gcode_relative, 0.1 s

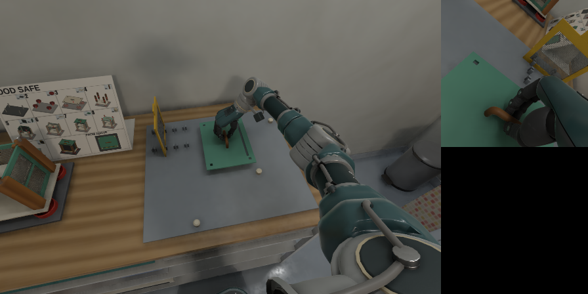R 622 -265 81, 0 0 -100, 20 98 0, 6, tips 16 37 124, 23 58 125, 7 58 125, -10 43 56, -22 42 51. Base. Head -23 52. Camera 125 -34 712, 57 -24 -79, -39 -92 0

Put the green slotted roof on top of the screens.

G91 G1 X-1.5 Y1.3 Z8.8 A0.0 B0.0 C-1.2 S0.0
